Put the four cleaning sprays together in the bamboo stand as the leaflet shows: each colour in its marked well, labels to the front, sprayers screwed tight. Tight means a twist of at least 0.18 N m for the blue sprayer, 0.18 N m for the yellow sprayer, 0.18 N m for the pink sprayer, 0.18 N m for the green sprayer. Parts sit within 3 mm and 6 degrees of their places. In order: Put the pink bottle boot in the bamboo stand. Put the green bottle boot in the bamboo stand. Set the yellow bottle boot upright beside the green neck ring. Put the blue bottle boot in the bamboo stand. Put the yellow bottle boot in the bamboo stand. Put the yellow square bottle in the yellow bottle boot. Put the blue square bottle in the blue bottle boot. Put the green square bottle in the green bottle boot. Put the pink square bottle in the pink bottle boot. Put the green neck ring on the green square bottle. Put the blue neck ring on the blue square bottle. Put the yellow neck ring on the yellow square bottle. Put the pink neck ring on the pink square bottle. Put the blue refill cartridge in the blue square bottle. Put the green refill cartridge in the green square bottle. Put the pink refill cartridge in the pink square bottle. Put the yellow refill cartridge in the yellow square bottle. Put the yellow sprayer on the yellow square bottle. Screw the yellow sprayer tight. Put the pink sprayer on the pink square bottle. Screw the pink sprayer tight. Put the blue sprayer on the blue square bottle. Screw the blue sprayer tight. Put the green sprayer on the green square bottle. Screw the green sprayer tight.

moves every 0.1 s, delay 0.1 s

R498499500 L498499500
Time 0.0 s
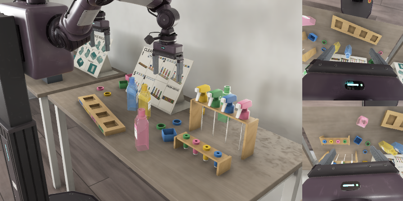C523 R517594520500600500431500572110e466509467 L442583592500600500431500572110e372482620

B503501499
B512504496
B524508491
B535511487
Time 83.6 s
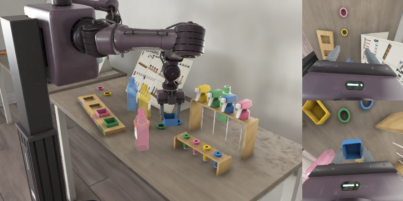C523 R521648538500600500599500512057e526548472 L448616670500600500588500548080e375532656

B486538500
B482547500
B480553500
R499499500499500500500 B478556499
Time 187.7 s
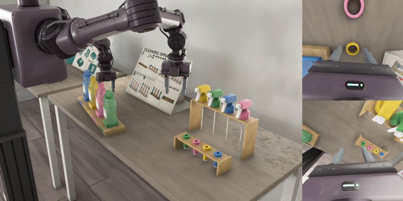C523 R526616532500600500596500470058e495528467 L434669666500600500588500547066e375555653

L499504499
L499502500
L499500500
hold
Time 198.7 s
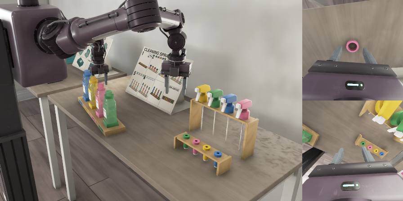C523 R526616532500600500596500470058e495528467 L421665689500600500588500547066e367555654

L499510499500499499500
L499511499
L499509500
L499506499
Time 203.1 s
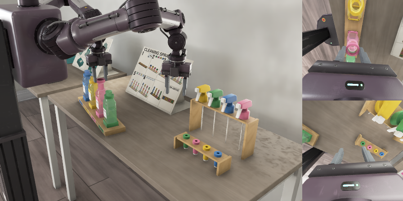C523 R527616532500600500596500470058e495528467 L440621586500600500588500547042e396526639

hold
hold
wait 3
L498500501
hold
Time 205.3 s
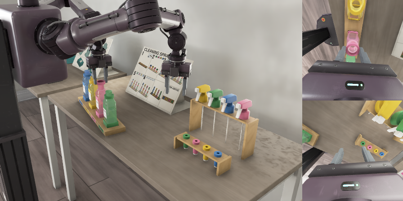C523 R526616532500600500596500470058e495528467 L440624586500600500588500547042e397528639

hold
hold
L499509500
L499517500
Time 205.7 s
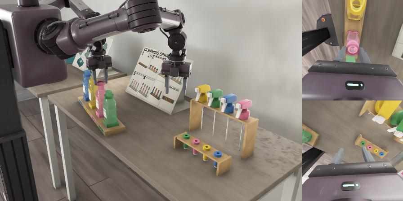C523 R526616532500600500596500470058e495528467 L441625586500600500588500547042e397528639

L499514500
L499507501
L498503500
hold
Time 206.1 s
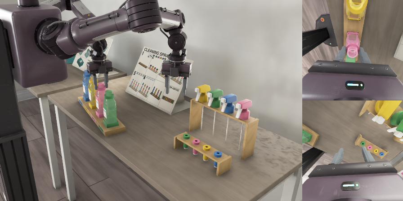C523 R527616532500600500596500470058e495528467 L441631586500600500588500547042e399531639

hold
hold
R499499500500500500492 L499499500500500500516
hold
R498499500
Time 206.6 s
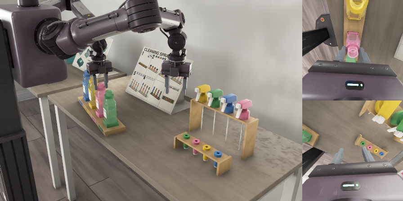C523 R527616532500600500596501470058e495528467 L440631586500600500588500547042e399532639

hold
hold
hold
R500500498500502500500 L498497500
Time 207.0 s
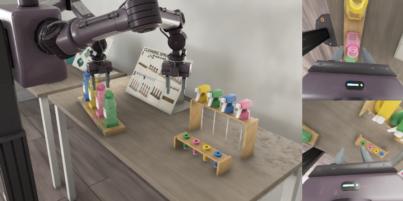C523 R526616532499600500596501470050e495528467 L441631586500600500588500547058e399531639

R507505489500510500500 L498485500
R515511479500520500500 L498471502
R522516470500528499500 L496466510e481477503
R526520464500533499500 L493468521e471471504
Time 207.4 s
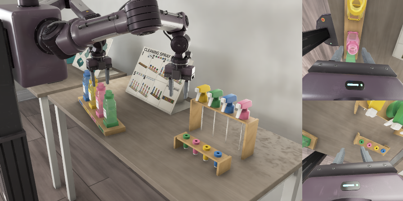C523 R530619527499600500590501455050e495531464 L440624586500600500588500547058e397528639

R527521462500536500500 L488478536e463480510
R527520463500536500500 L485490547e460495515
R528520464499535499500e502516496 L485497552e460503515
R528521463499536499500 L485500553e462506513
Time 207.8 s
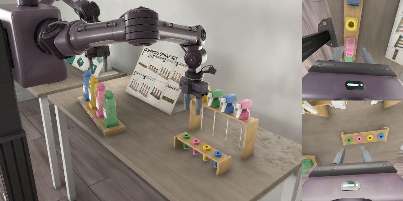C523 R543628511499600501554501416050e494537459 L436614601500600500588500547058e380520644

R528521462500536500500 L484501551e466507510
R528520462500535499500e505516506 L484501550e469507508
R527521463500534499500 L485501551e472508506
R524523467500530499500 L484501551e475509504
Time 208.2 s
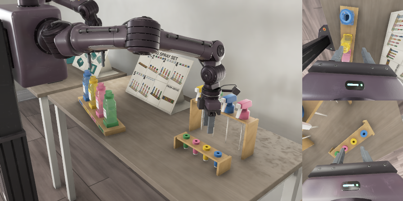C523 R558639492500600500494500400050e496546460 L429615627500600500588500547058e360524649

R515523480499519499500 L484501551e479507502
R504522493499507500500e505516511 L484501552e483506501
R499516500500501500500 L484501552500500500500e487505501
R498509500 L485501550
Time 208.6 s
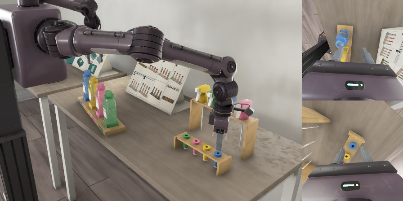C523 R564649484499600500471500404050e498550464 L423615647500600499588500547058e351527650

L487500542
R499500500500500499500 L489500531
L494500517
L498500505
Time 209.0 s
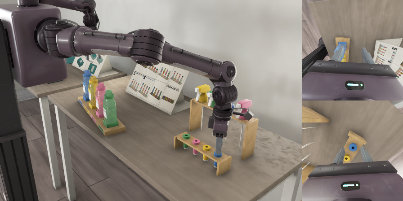C523 R564651484500600500470500404050e498552464 L418616666500600499588501547058e347529650

hold
hold
hold
hold
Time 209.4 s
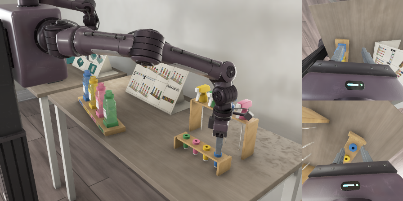C523 R564652484500600500471500404050e498552464 L418616667500600499588500547058e348529650

R498498500
hold
R498498500
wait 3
R497505499
R497510499
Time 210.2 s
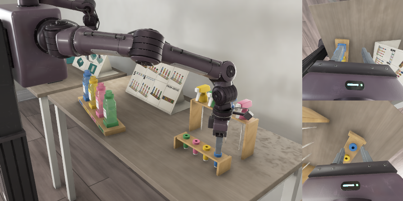C523 R564651484500600500470500404050e498552464 L418616667500600499588500547058e348529650

R497511499
R498509500
R499506500
R499503500
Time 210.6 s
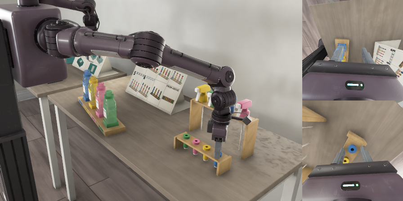C523 R563657484500600500471500404050e498554465 L418616667500600499588500547058e348529650

hold
hold
R498499500
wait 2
R499499500500500500472
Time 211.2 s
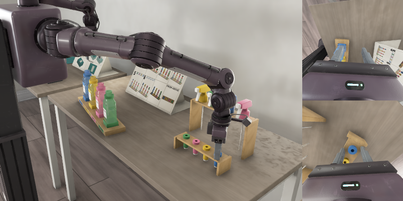C523 R563657484500600500471500404050e498554465 L418616667500600499588500547058e348529650

hold
hold
hold
hold
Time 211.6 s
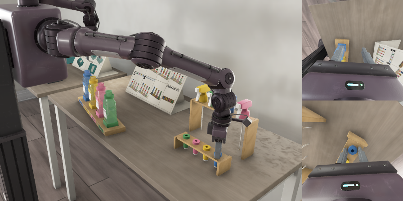C523 R563657484500600500470500404028e498554465 L418616667500600499588500547058e348529650

hold
R498496500
R498484500
R498469500500500500490
R496458501
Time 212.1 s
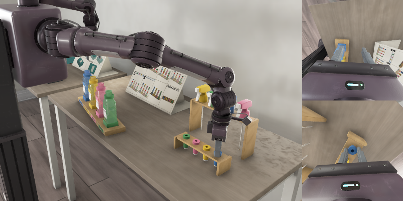C523 R563655484500600500471500404028e498553464 L418616667500600499588500547058e348529650

R493454505
R482465516
R470479528
R464491535
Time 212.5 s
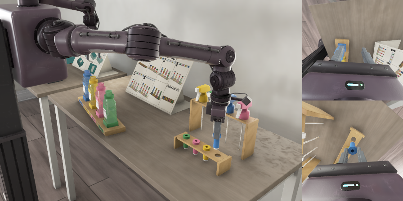C523 R560637488500600500471500404027e495547457 L418616667500600500588500547058e348529650

R462498537
R461502537
R461504536e502498504
R467504530
